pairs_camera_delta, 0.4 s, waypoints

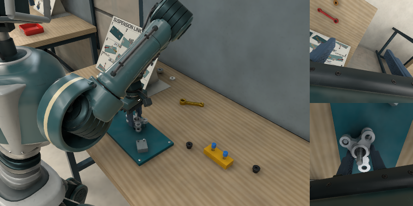R -78 68 999, 1 81 59, -60 47 -65, 35. L -495 -424 1099, 1 81 59, -80 -35 49, 110. Base. Camera 687, -1 -81 -59

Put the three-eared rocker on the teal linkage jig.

R: position x=+0 y=+0 z=+0 rotation rx=+0.1 ry=-0.1 rz=+0.1 grip=+13 | L: position x=+1 y=+0 z=+0 | base forward=+0 left=+0 turn_left=+0.0
